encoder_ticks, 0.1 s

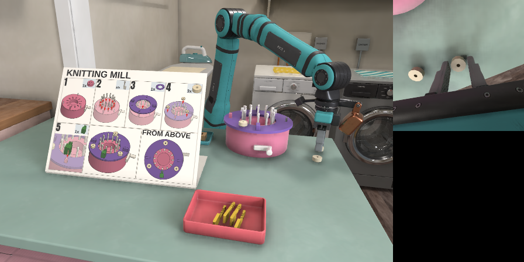R joints -41 6 103 0 70 -34, 549 418 20, 0 0 -100, -96 27 0, 32. Camera 1497 212 399, -92 -20 -35, -21 98 1
1586,2117,3225,2047,2848,1665,32

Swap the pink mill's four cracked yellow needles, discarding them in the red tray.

1586,2118,3224,2047,2849,1664,0
